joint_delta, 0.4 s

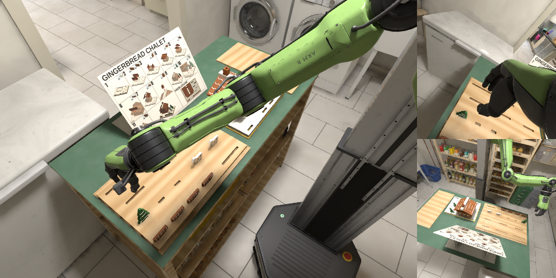R joints 20 38 83 -96 82, 498 -525 250, 9 0 -100, -2 -100 0, 39, tips 15 20 124, 24 74 125, 6 74 125, -10 40 66. Torso joints 942. Base. Camera 635 -159 836, -50 -38 -78, -60 80 -1

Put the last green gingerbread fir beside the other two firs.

R503502503495498499t500500500i500500500m500500500r500500500 T485 B500500500
